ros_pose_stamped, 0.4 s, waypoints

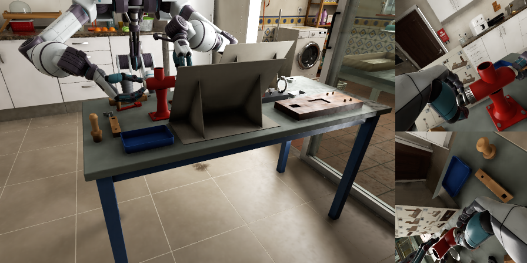R 815 -132 929, -3 100 0, 42 1 -91, 17, tips 21 40 154, 34 77 155, 9 77 155. L 810 55 936, 26 -4 -97, -97 -2 -26, 39, tips 21 -28 153, 34 -87 154, 8 -87 154. Base. Camera 1776 -274 1230, -81 34 -47, 37 93 1
right_pose: {position: {x: 0.8153, y: -0.1315, z: 0.9287}, orientation: {x: -0.687, y: -0.163, z: -0.145, w: 0.693}}
right_gripper: {position: 0.0170}
right_thumb: {thumb_x: 0.0213, thumb_y: 0.0395, thumb_z: 0.1537}
right_index: {index_x: 0.0337, index_y: 0.0769, index_z: 0.1549}
right_middle: {middle_x: 0.0091, middle_y: 0.0770, middle_z: 0.1545}
left_pose: {position: {x: 0.8098, y: 0.0552, z: 0.9363}, orientation: {x: -0.705, y: 0.697, z: -0.107, w: 0.077}}
left_gripper: {position: 0.0391}
left_thumb: {thumb_x: 0.0212, thumb_y: -0.0279, thumb_z: 0.1531}
left_index: {index_x: 0.0341, index_y: -0.0874, index_z: 0.1544}
left_middle: {middle_x: 0.0084, middle_y: -0.0873, middle_z: 0.1543}
base: {forward: 0.0000, left: 0.0000, turn_left: 0.000}

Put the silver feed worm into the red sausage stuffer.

right_pose: {position: {x: 0.8147, y: -0.1304, z: 0.9286}, orientation: {x: -0.687, y: -0.163, z: -0.145, w: 0.693}}
right_gripper: {position: 0.0160}
right_thumb: {thumb_x: 0.0214, thumb_y: 0.0396, thumb_z: 0.1532}
right_index: {index_x: 0.0338, index_y: 0.0772, index_z: 0.1549}
right_middle: {middle_x: 0.0089, middle_y: 0.0774, middle_z: 0.1543}
left_pose: {position: {x: 0.8107, y: 0.0553, z: 0.9370}, orientation: {x: -0.705, y: 0.697, z: -0.110, w: 0.074}}
left_gripper: {position: 0.0566}
left_thumb: {thumb_x: 0.0212, thumb_y: -0.0191, thumb_z: 0.1532}
left_index: {index_x: 0.0341, index_y: -0.0968, index_z: 0.1544}
left_middle: {middle_x: 0.0083, middle_y: -0.0965, middle_z: 0.1543}
base: {forward: -0.0001, left: 0.0001, turn_left: 0.001}
